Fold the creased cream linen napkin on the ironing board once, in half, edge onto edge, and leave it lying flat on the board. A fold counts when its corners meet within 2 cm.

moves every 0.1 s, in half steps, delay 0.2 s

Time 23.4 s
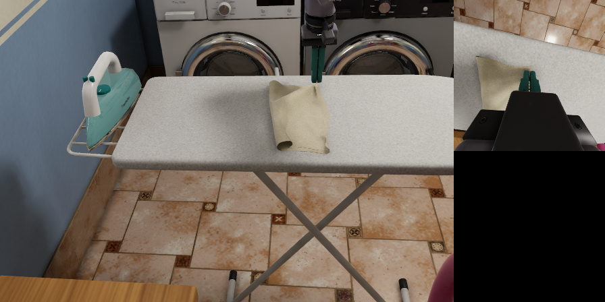C538 R543668529499600501600501499002e597571454

R500498497
hold
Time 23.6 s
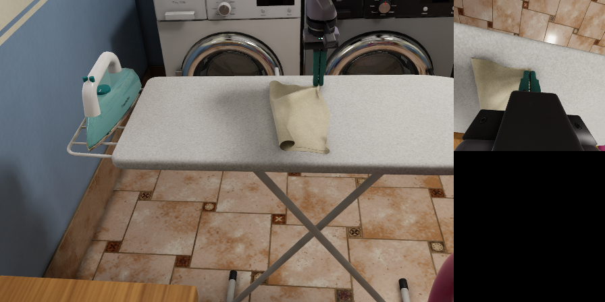C538 R543669529499600501600501499002e597571454

hold
hold
R502496499500500500514
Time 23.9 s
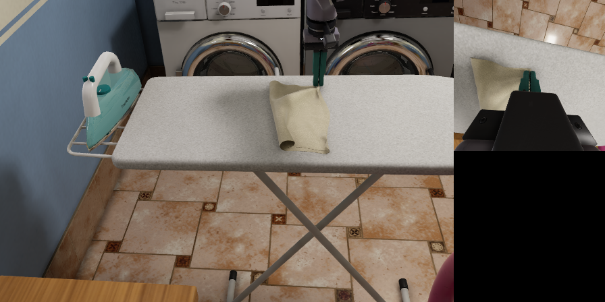C538 R543670529499600501600501499002e597571454

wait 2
R500498497
hold
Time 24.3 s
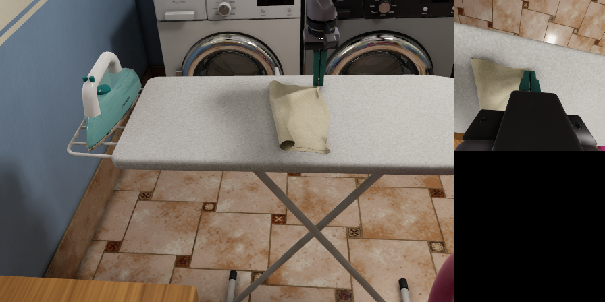C538 R543669529499600501600501499016e597571454

hold
R500486497500500500506
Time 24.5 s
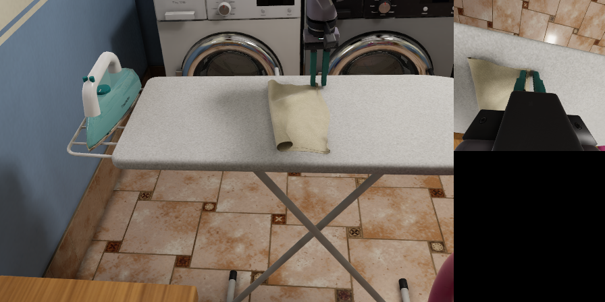C538 R543670529499600501600501499016e597571454

R501468494
R498446484500500500518
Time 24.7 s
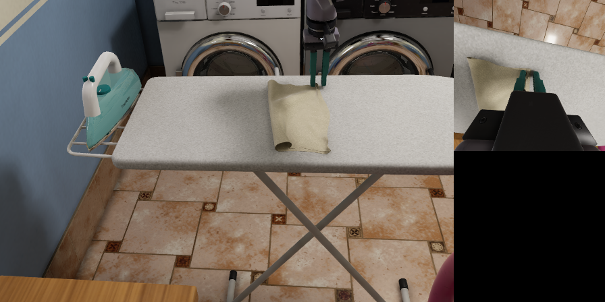C538 R543670529499600501600501499022e597571454

R494428469
R490420450499500498518
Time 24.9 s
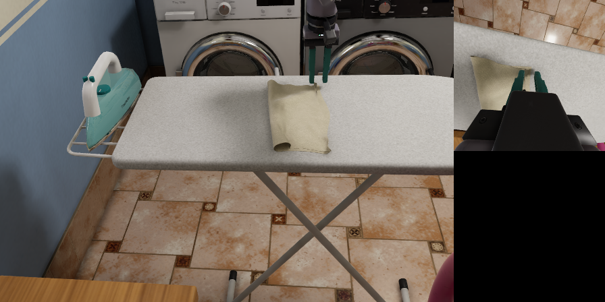C538 R543664528499600501600501499040e597566453

R485420434
R483430420499500498519
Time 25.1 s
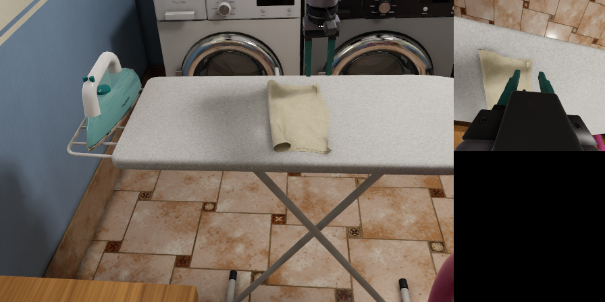C538 R542656523499600501600501499058e597557450

R483438413
R482446409500500500503
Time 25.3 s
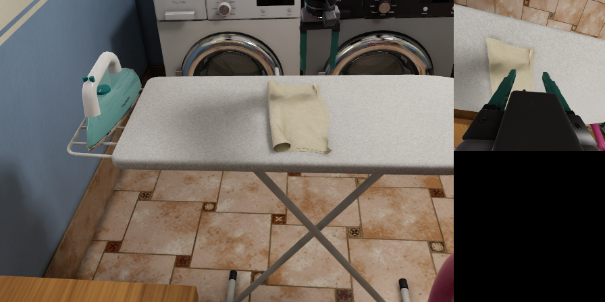C538 R540649515499600501600501499077e597548445

R483452410
R483460418497500500500
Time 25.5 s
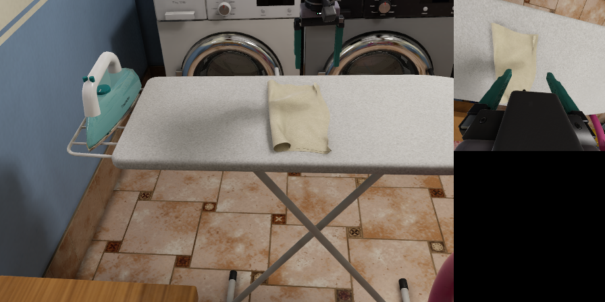C538 R538643506499600501600501499080e597539439

R486470431
R489478446
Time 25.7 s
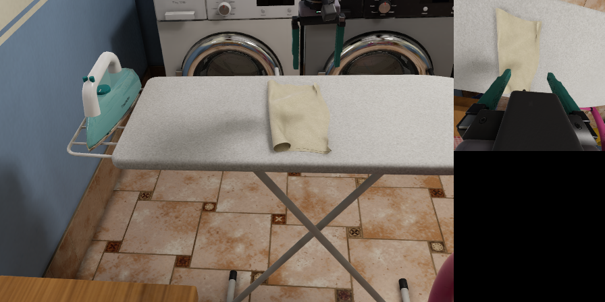C538 R536639497499600501600501499080e598532434

R493484458
R495488474
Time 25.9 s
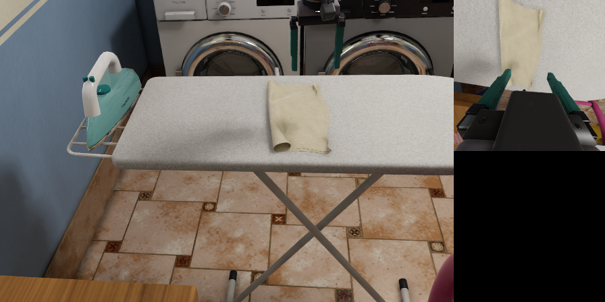C538 R535637491500600500600500499080e598529431

R498494487
hold
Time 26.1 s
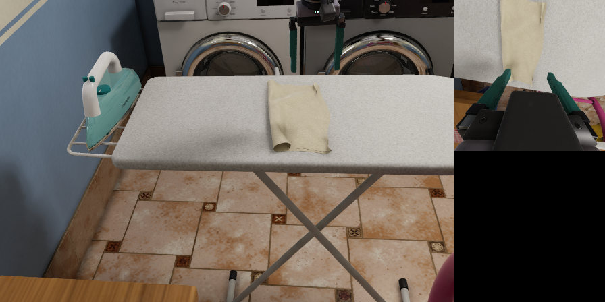C538 R535636489500600500600500499080e598528430

hold
hold
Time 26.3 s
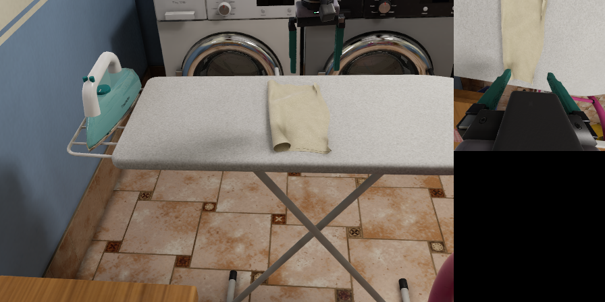C538 R534636488500600500600500499080e597527429

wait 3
R500498500
hold
R502498499
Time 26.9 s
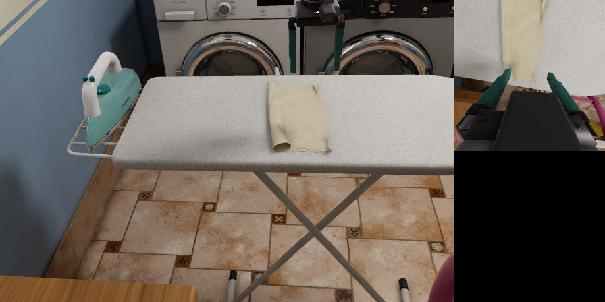C538 R534636488500600500600500499080e597527429

hold
hold
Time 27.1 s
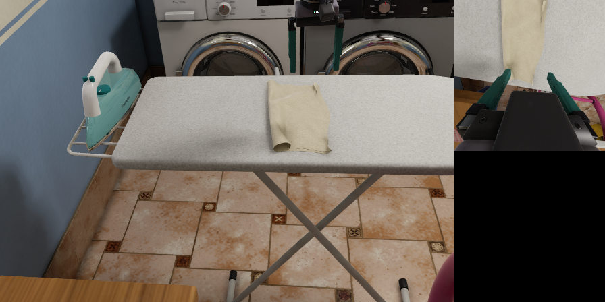C538 R534636488500600500600500499080e597527429

hold
hold
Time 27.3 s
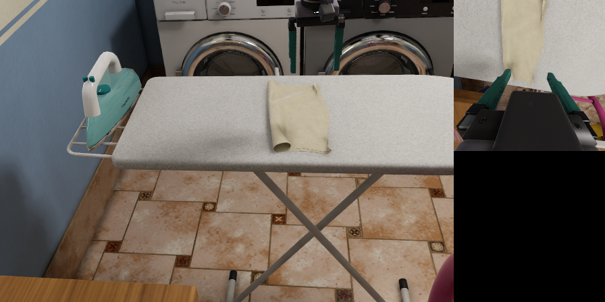C538 R534636488500600500600500499080e597527429

hold
hold
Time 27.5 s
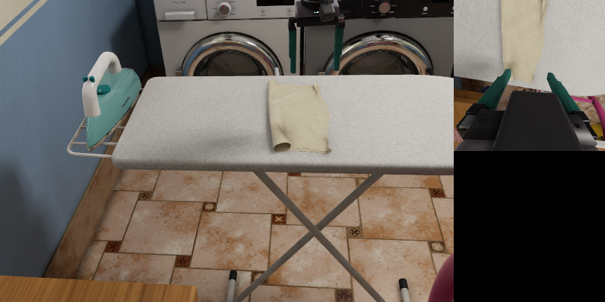C538 R534636488500600500600500499080e597527429

hold
hold
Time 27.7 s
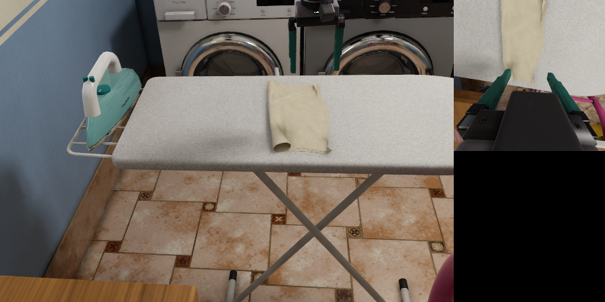C538 R534636488500600500600500499080e597527429

done
